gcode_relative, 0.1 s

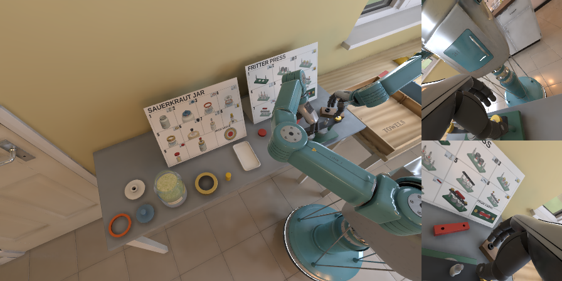R 472 -63 146, -1 -1 -100, 88 -48 0, 48, tips 15 16 124, 21 78 125, 4 78 125. L 447 146 156, 0 0 -100, 91 42 0, 45, tips 15 -17 125, 21 -77 125, 4 -77 126. Base. Camera 157 680 846, 50 -21 -84, -43 -90 -4

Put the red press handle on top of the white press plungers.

T1 G91 G1 X6.4 Y5.5 Z0.4 A0.4 B0.1 C4.0 S47.9
T2 G91 G1 X-0.8 Y9.7 Z3.6 A0.0 B-0.1 C3.6 S45.5
